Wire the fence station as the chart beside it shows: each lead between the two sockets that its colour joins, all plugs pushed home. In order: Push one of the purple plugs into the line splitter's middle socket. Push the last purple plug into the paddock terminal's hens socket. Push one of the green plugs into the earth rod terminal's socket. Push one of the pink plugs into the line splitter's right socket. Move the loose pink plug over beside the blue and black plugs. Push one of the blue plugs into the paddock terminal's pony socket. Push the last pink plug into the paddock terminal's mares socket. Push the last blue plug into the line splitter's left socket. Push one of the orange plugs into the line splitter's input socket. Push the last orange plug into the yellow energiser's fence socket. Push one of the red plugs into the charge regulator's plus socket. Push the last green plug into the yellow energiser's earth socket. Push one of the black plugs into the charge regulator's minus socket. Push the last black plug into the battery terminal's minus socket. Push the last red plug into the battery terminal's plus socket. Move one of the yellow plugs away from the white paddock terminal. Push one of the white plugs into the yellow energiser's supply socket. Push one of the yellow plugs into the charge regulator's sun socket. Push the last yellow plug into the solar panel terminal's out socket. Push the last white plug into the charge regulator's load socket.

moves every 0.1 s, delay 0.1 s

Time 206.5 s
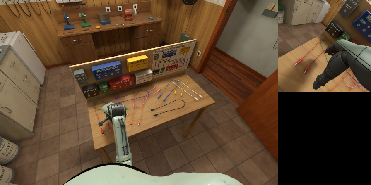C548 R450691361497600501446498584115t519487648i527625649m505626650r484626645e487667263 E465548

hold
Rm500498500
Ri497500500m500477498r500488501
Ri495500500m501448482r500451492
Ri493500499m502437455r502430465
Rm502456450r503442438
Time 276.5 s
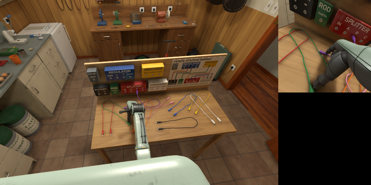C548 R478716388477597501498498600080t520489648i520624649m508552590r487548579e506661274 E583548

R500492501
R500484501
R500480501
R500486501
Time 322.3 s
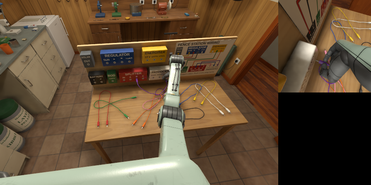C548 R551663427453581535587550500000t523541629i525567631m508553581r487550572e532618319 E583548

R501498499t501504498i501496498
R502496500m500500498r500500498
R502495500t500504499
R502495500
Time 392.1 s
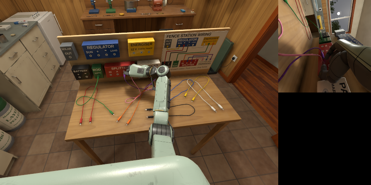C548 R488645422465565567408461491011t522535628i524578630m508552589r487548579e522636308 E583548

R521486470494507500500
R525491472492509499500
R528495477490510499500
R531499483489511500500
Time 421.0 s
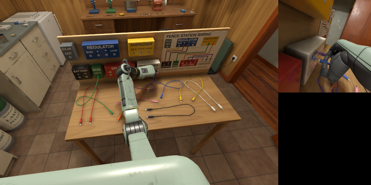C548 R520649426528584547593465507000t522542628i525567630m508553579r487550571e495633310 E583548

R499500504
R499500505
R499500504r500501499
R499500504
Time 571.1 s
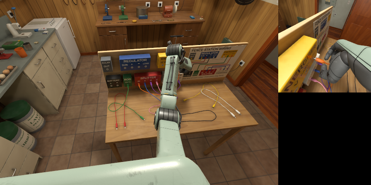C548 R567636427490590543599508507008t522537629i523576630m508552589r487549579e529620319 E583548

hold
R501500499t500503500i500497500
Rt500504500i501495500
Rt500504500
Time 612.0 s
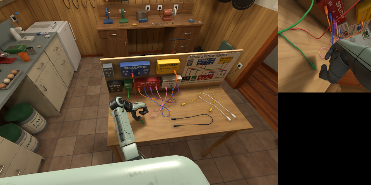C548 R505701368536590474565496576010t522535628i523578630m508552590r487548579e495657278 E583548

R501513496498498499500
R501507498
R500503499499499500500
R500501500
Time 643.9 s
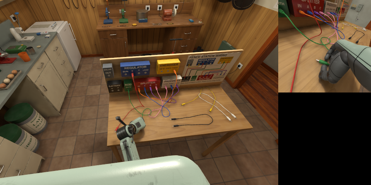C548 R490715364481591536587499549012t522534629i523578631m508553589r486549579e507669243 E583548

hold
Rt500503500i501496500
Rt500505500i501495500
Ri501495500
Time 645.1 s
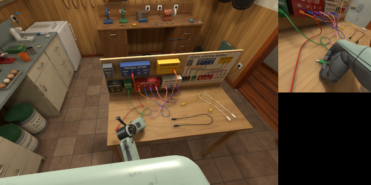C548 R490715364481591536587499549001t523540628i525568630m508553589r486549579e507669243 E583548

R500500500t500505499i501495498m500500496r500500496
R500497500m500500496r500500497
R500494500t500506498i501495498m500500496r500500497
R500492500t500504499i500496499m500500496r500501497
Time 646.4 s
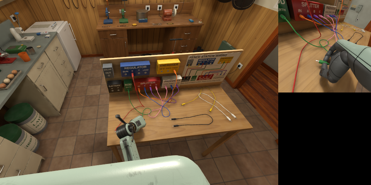C548 R491709364481591536587499549000t522541628i525567631m508553578r486551569e507669243 E583548

R509489503
R513485504499501499500
R516483504
R517481505499500499500
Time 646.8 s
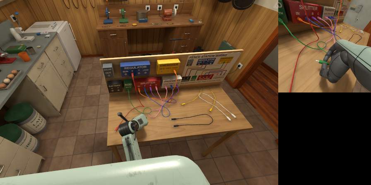C548 R495705365481592535587499548000t522541628i525567631m508553578r486551569e507668245 E583548

R517481505
R518481506499500499500
R518482507
R518481508499500500500
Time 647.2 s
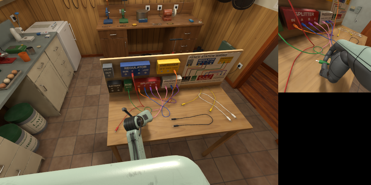C548 R503697367482592534587499549000t522541628i525567631m508553578r486551569e507668248 E583548

R517482509
R516482511499498499500t501503499
R516483512500497499500
R516483513500497500500
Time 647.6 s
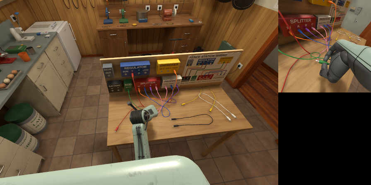C548 R510688371482593532587500550000t522541628i525567631m508553578r486551569e508667254 E583548

R515483514500497500500
R515483514500497500500
R515484514500496500500
R515483516500496500500
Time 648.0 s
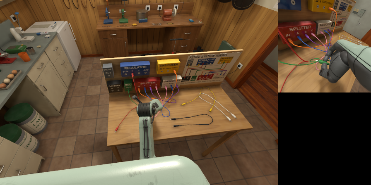C548 R517681376480593531584500554000t523541628i525567631m508553578r486551569e509665261 E583548

R514483516499496501500
R514483516499496501500
R515484516500496500500
R514484517500496500500
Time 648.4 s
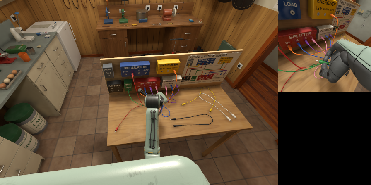C548 R524674383477593528580502559000t523541628i525567631m508553578r486551569e513662271 E583548

R514483517500497501500
R514484516500497501500
R514484516499498501500
R515484516499498501500
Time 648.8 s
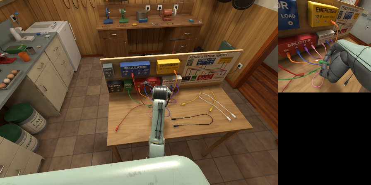C548 R530667390474593527577503564000t523541628i525567631m508553578r486551569e517658280 E583548

R515484516499498501500t501503499
R516484515499499501500
R516484515499500501500
R515484516498500502500
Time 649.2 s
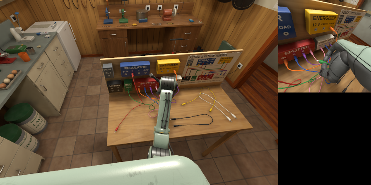C548 R537660397472593524575506566000t523541628i525567631m508553578r486551569e521651290 E583548

R515484516498499502500
R515484517498499502500
R516485516497499502500
R515485515497499502500
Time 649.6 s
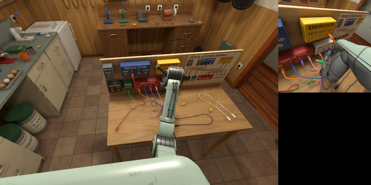C548 R543653404469593521574510566000t523541628i525567631m508553578r486551569e527643299 E583548

R513487513498499502500t501504499i500496498m500501499
R510490511499500501500t501503499
R507492508499500501500i501497498
R505494506i501496498m500500501
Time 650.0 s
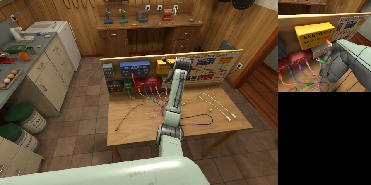C548 R549647409466592516573515567000t523541628i525567631m508554578r486551569e532635307 E583548

R504497504500500500500
hold
R500499500
hold
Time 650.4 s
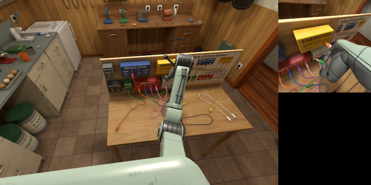C548 R550646411465592516572516567000t524541628i525566631m508554578r486551569e533632309 E583548

hold
hold
R501500500
R502500500502501499500
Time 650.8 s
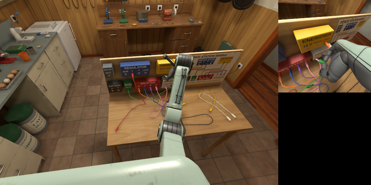C548 R550646411465592516573516567000t524541628i525566631m508554578r486551569e533632309 E583548

R502500501504503497500
R502501502505504496500
R504501503507505494500
R504501503509507493500
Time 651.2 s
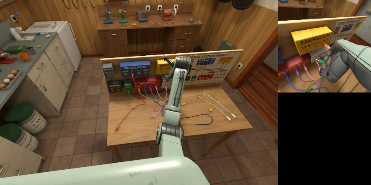C548 R552646413470593523576508564000t524541628i525566631m508554578r486551569e532634307 E583548

R504502504509508493500t500504499
R504502504509509492500t500505498i501496498m500500499
R504502505509510492500i501495498r500501499
R503503505508510493500t500506498i501494497m500500498
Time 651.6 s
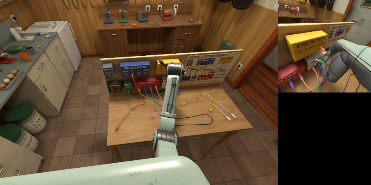C548 R555647416485591538584491554000t524541628i525567631m508554578r486551569e527640303 E583548

R501504505507511493500t500507497i501493496r500501498
R500503505506512492500
R499503505504513493500
R498504504502514494500
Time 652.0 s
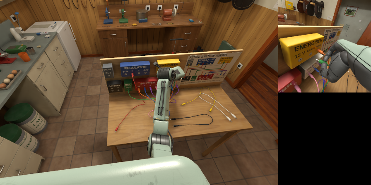C548 R557648419503588548590477537000t524541628i525566631m508554576r486552567e521644300 E583548

R498503504502514495500
R498503504501513496500
R498502503501512496500
R498502504501511496500
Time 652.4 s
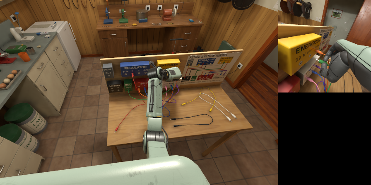C548 R557650421518586548594470518000t524541628i525566631m508554576r486552567e516642303 E583548

R499502506500509497500t500506498i501494497m500500499
R499501509500506499500t500503499i500496498
R499501509500503499500m500500501r500499501
R499500508m500500502r500499502
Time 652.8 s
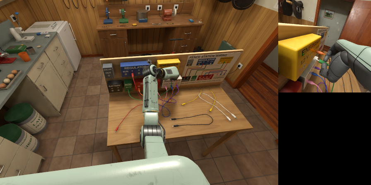C548 R557650424527585546594467506000t524541629i525566631m508554576r486552567e513637308 E583548

R499500506
R499499504m500500502
hold
hold
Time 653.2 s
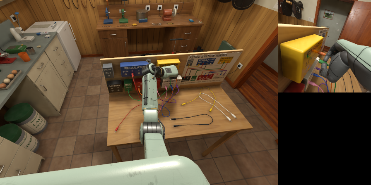C548 R557650427527585545594466506000t524541629i525566631m508554578r486551569e512634310 E583548

hold
R500498500498500500500
R499497501496501500500
R499496502496501500500
R499497502497501500500
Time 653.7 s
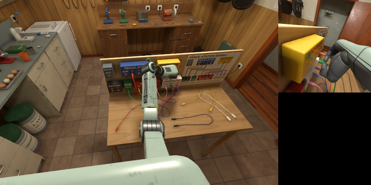C548 R557650427528586542594467507000t524541629i525566631m508554579r486551569e512633312 E583548

R499498501
R500499501
R500499501
R500499501
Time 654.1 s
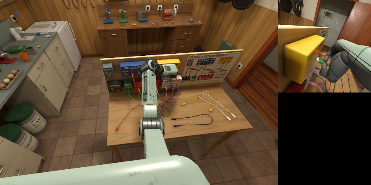C548 R557649427528587540594467507000t524541629i525566631m508554579r486551569e512630314 E583548

R500499502
hold
R500500500
hold
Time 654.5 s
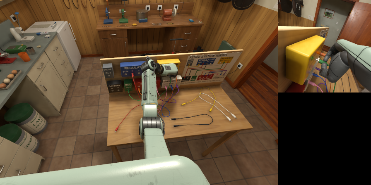C548 R557649428528587540594467507000t524541629i525566631m508554579r486551569e512630314 E583548

hold
R500500501t500504498r500500501
R500499501t500505498i501495497m500500499r500500499
R500498501m500500498
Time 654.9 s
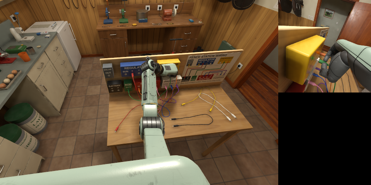C548 R557649428528587540594467507000t523541629i525567631m508554579r486551570e512630314 E583548

R500499502r500501498
R499499502
R499499502t501506498i501494497m500500499
R499500503t501507497i501493496
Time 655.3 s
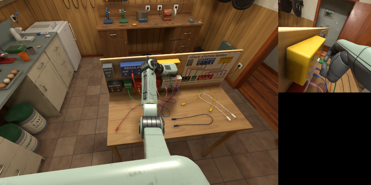C548 R556649429528587540594467507000t523541629i525566631m508554577r486552568e512629315 E583548

R499500503t502508496i502492495
R499499503t502509496i502491495
Rt502510495i502490494
Rt502511494i502488493
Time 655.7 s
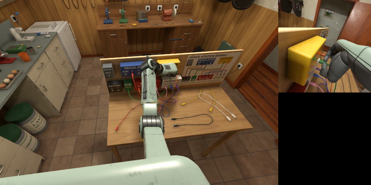C548 R556649430528587540594467507000t523542628i525566631m508554576r486552568e512628315 E583548

hold
Rt502509496i502491495
Rt500503499i500497499
Rt500499500i500501500
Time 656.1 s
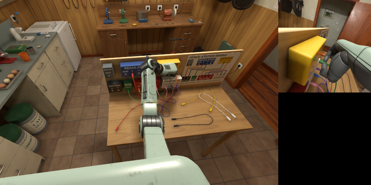C548 R556649430528587540594467507000t523542628i525566631m508554576r486552568e512628315 E583548

hold
Rt500499500i500501500
Rt500499500i500501500
Rt500496500i499503500
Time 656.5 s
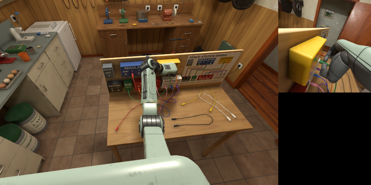C548 R556649430528587540594467507001t522540628i525568631m508554576r486552568e512628315 E583548

Rt500494500i499508499m500499504r500499503
Rt500496500m500499508r500499506
Rt500499500m500498509r500499506
Rt500501500m500500507r500499506
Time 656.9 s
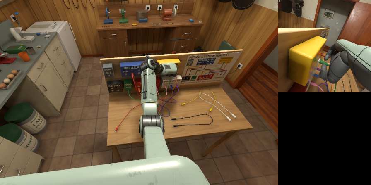C548 R556649430528587540594467507009t522535628i524575630m508552582r486551572e512628315 E583548

Rm500500505r500498505
R500500499t500501500r500498505
R500501497501499500500m500500502
R501502495503499500500
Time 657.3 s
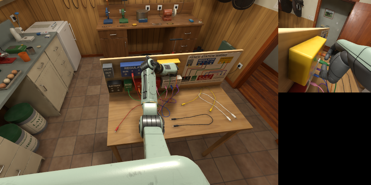C548 R556649430528587541594467507008t522537628i524576630m508552588r486548579e512628315 E583548

R501502494503499500500
R501502493503499500500
R501502494503499500500
R500502494503499500500
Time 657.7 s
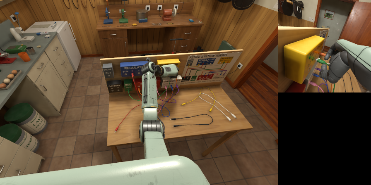C548 R556650427527585545594466507008t522537628i524576630m508552589r486548579e512633312 E583548

hold
R500501499
hold
R500500500
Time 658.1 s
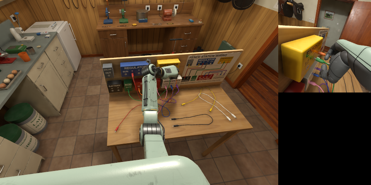C548 R556650426527584547594466507008t522537628i524576630m508552589r486548579e512636309 E583548

Rt500501500i500499500
Rt500504500i501496500
hold
Ri501495500
Ri500496500
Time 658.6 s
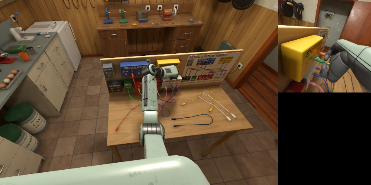C548 R556650426527584547594466507003t522540628i524572630m508552589r486548579e512636309 E583548

Rt500502500i500496500
Rt500503500i500496500
Rt500504500i501496500
Rt500504500i501495500
